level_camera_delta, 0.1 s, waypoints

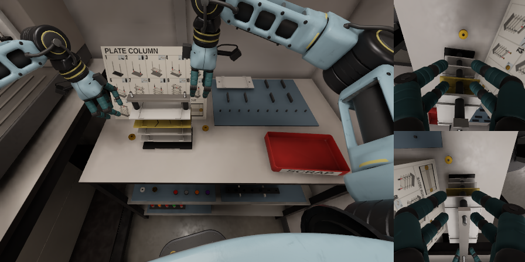R 7 312 395, -10 99 1, -1 0 -100, 34, tips 19 -25 131, 19 25 131, -19 25 131, -19 -25 131. L -275 384 376, 25 97 4, -13 0 99, 31, tips 18 24 131, 19 -23 131, -19 -23 131, -19 24 131. Base. Camera 574, 0 80 60, 100 0 0

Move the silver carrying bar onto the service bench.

R431483495500500497499t500501500i500500500m500500500r500500500 L497450497500494500501t500500500i500500500m500500500r500500500 B500500500
